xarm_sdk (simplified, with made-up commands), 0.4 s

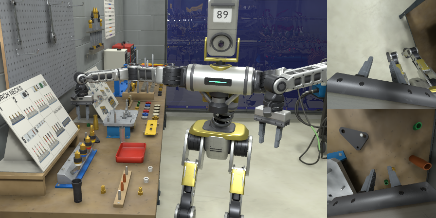R 79 -695 87, 0 0 -100, 29 -96 0, 34. L 375 223 183, 0 0 -100, -46 -89 0, 47. Base. Camera 1493 156 618, -92 -27 -29, -28 96 1
right.set_servo_cartesian([79.2, -694.7, 86.6, -179.9, -0.2, 16.9])
right.set_gripper_position(260)
left.set_servo_cartesian([374.8, 223.3, 182.7, 179.9, -0.1, -27.6])
left.set_gripper_position(365)
base.move(0.0, 0.0, 0.0)

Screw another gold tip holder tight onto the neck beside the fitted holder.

right.set_servo_cartesian([53.8, -742.1, 57.3, -180.1, 0.1, 32.6])
left.set_servo_cartesian([374.8, 223.4, 182.5, 179.9, 0.0, -27.6])
